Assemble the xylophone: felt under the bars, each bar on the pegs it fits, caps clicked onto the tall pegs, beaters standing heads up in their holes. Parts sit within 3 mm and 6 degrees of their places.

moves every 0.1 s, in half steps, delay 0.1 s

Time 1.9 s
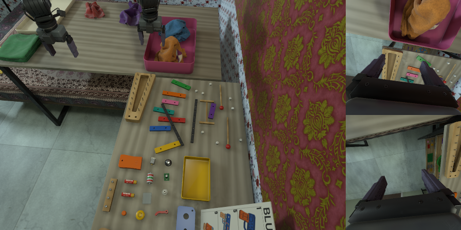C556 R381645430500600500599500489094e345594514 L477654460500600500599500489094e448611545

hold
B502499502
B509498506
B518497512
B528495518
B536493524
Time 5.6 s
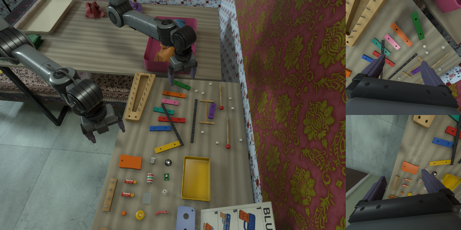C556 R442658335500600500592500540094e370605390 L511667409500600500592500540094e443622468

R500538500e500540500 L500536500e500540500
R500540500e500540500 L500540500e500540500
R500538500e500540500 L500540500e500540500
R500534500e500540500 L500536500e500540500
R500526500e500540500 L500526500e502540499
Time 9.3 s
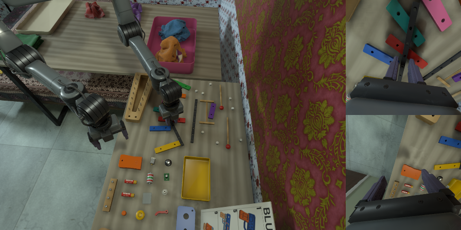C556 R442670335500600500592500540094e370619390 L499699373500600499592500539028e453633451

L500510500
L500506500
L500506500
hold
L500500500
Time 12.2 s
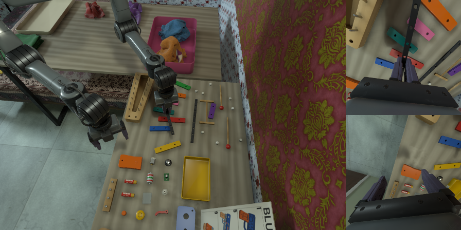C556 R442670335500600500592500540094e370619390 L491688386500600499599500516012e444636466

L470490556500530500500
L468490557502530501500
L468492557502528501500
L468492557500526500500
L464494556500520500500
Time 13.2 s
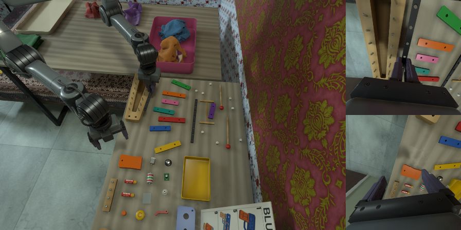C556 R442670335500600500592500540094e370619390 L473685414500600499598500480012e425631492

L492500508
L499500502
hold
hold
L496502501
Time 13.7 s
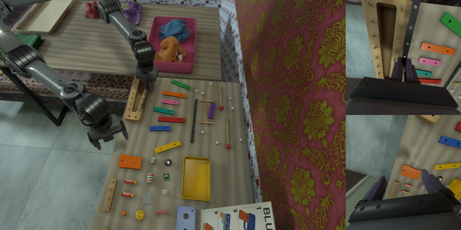C556 R442670335500600500592500540094e370619390 L471686416500600499598500480012e424631493

L492504502
L488504501
L484506502
L482508503
L481508505
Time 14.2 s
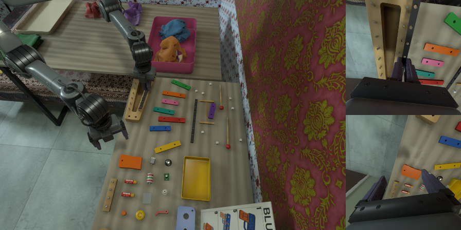C556 R442670335500600500592500540094e370619390 L468687416500600499598500480012e425630496

L485508504
L490510503
L496508499
L498506501
L500504500
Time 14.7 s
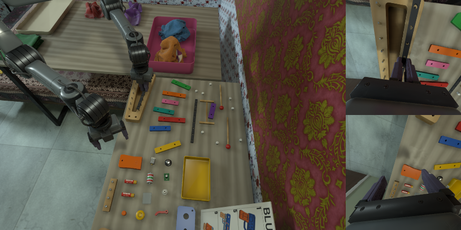C556 R442670335500600500592500540094e370619390 L465689417500600499598500480012e426630498

hold
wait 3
L502502499
L502506499
L500508500
L500510500
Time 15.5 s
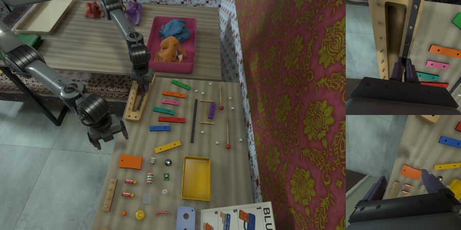C556 R442670335500600500592500540094e370619390 L465690417500600499598500480012e426630498

L500512500
L500510500
L500510500
L500510500
L500510500
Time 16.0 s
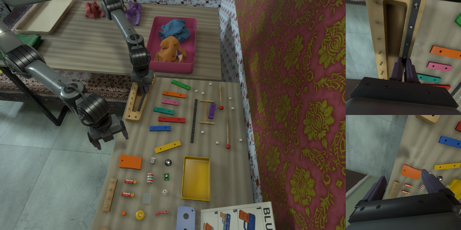C556 R442670335500600500592500540094e370619390 L465693417500600499598500480012e428630499

L500510500
L500508500
L500504500
L500502500
hold
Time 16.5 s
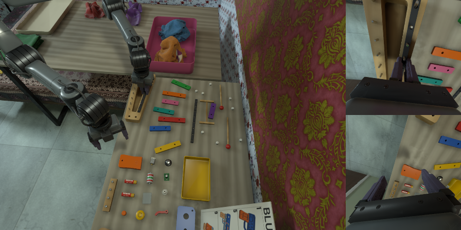C556 R442670335500600500592500540094e370619390 L465695417500600499598500480012e428630499

hold
L500500500500500500514
L500500500500500500510
hold
hold
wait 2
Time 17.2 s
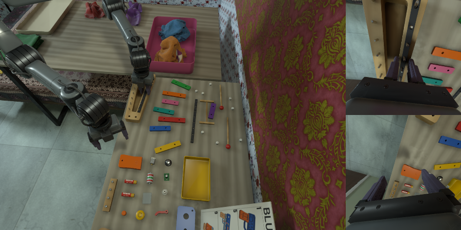C556 R442670335500600500592500540094e370619390 L465695417500600499598500480026e428630499

hold
hold
hold
L500488500
L500472500
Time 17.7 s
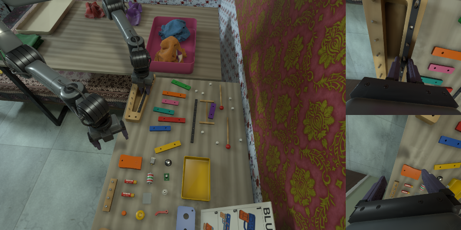C556 R442670335500600500592500540094e370619390 L465694417500600499598500480022e428630499

L503456497
L510450493
L530462481
L552480469
L566496461502498499500
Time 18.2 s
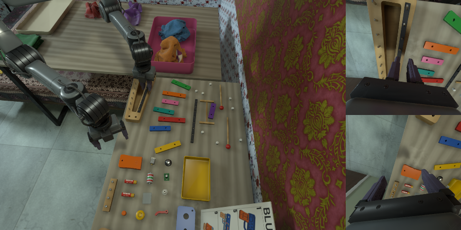C556 R442670335500600500592500540094e370619390 L472684413500600499598500480022e425632491

L571504457
L575504454500498500500
L575504454500498500500
L573504455500498500500
L574504459
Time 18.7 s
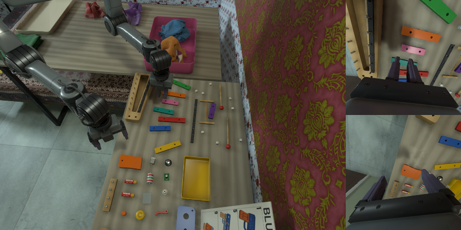C556 R442670335500600500592500540094e370619390 L492686401499600500598501482022e436636471

L574506459499498498500
L575506456499498498500
L575504456500498500500
L573506457500498500500
L570514460
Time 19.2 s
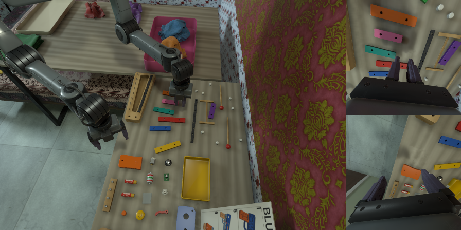C556 R442670335500600500592500540094e370619390 L513687389499600500599501483022e453634456

L563522464499498498500
L550534472
L536542480
L522536488
L512522492
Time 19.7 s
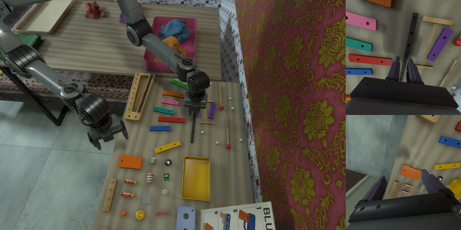C556 R442670335500600500592500540094e370619390 L525696382499600500599501484022e465630448

L505512496
hold
L500500500500500500500
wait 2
L500502500
L500506500
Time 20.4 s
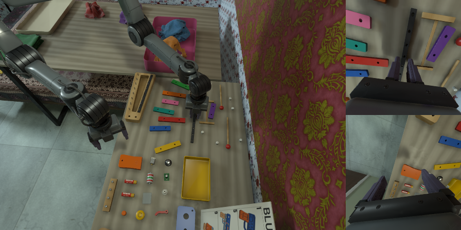C556 R442670335500600500592500540094e370619390 L526698381499600500599500484022e466630447

L500510500
L500510500
L500512500
L500512500
L500512500
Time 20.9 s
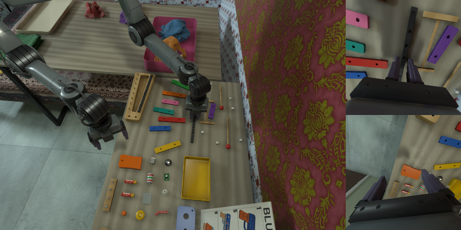C556 R442670335500600500592500540094e370619390 L526701381499600500599501484022e467629447

L500510500
L500508500
L500506500
L500504500
hold
